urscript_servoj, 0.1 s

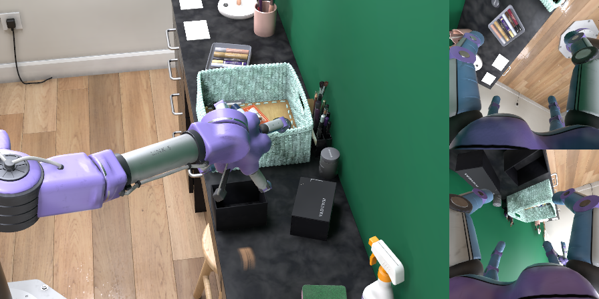R joints -11 87 97 -75 56 72, 587 -483 267, 48 49 -73, -5 84 54, 158, tips 0 -92 179, 86 0 179, 0 86 179, -86 0 179. L joints 72 -9 40 57 -148 131, 777 148 342, 0 0 -100, -45 -89 0, 195, tips 0 110 179, 110 0 179, 0 -110 179, -110 0 179. Camera -45 -1481 1367, 37 63 -68, 86 -50 0
servoj([-0.1983, 1.5122, 1.6940, -1.3048, 0.9836, 1.2503]) # right
rq_move(49) # right
set_thumb([0.000, -0.092, 0.179]) # right
set_index([0.086, 0.000, 0.179]) # right
set_middle([0.000, 0.086, 0.179]) # right
set_ring([-0.086, 0.000, 0.179]) # right
servoj([1.2596, -0.1585, 0.7044, 1.0007, -2.5845, 2.2865]) # left
rq_move(0) # left
set_thumb([0.000, 0.110, 0.179]) # left
set_index([0.110, 0.000, 0.179]) # left
set_middle([0.000, -0.110, 0.179]) # left
set_ring([-0.110, 0.000, 0.179]) # left

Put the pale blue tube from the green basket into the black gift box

servoj([-0.3163, 1.5454, 1.7017, -1.0324, 0.7467, 1.0976]) # right
rq_move(73) # right
set_thumb([0.000, -0.084, 0.179]) # right
set_index([0.074, 0.000, 0.179]) # right
set_middle([0.000, 0.074, 0.179]) # right
set_ring([-0.074, 0.000, 0.179]) # right
servoj([1.2637, -0.1318, 0.6932, 0.9895, -2.5619, 2.2473]) # left
